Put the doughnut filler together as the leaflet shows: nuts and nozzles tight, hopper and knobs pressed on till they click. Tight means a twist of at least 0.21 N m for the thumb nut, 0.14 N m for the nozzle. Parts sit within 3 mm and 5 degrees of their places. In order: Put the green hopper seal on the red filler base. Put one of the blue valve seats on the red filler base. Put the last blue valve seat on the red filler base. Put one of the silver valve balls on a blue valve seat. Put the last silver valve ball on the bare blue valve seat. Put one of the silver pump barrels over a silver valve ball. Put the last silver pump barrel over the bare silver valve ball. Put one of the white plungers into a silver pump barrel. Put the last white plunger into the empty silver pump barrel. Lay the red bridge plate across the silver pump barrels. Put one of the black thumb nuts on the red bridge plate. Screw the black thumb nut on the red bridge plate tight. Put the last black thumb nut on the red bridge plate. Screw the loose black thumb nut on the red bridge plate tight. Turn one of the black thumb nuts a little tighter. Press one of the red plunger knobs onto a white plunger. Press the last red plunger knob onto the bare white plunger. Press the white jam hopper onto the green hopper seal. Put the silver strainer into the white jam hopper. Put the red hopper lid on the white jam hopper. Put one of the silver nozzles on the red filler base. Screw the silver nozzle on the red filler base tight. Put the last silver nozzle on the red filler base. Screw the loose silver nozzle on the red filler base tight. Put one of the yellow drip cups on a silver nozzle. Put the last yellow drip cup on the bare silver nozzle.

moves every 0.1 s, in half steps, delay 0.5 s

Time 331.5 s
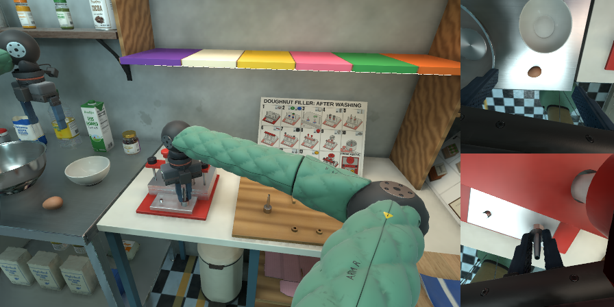C530 R464629398500600500583500556009e566574323 L360576421499600500595500467110e261557351

R502496499500606500500e492512505
R502496499500614500500
R502496499500616500500
R502496499500618500500e492516505
R502496499500620500500
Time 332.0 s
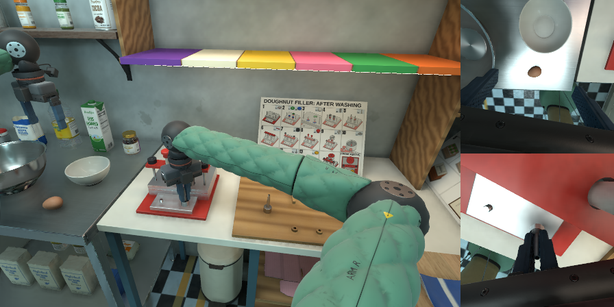C530 R464629398500600500592500540009e565576323 L360576421499600500595500467110e261557351

R502496499500618500515e492514505
R503496498500590500508
R502496496500542500500
R501498497500484500500
R499496498500428500500e493496507
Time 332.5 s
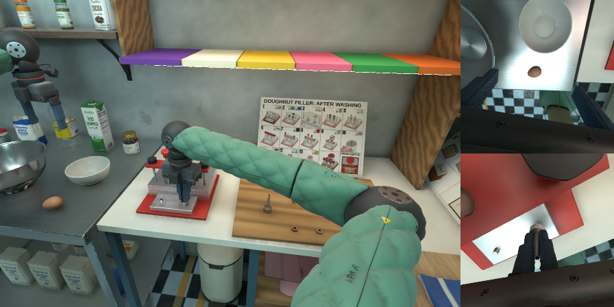C530 R463629398500600500582500443009e565578323 L360576421499600500595500467110e261556351

R501496497500394500500
R501498497500384500500e494492506
R501498497500382500500
R502496499501384502500e494490506
R501496497501382502500
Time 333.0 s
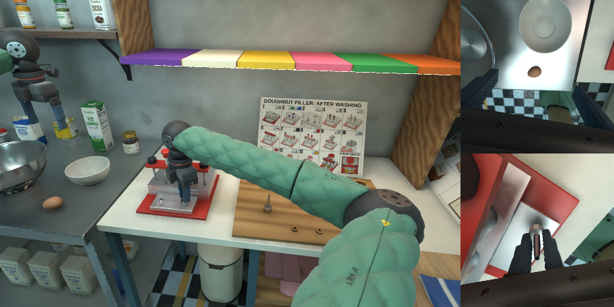C530 R464629398500600500571500429017e565578323 L360576421499600500595500467110e261556351

R501496497500384500483
R501498497500412500500
R502498499500456500500
hold
hold
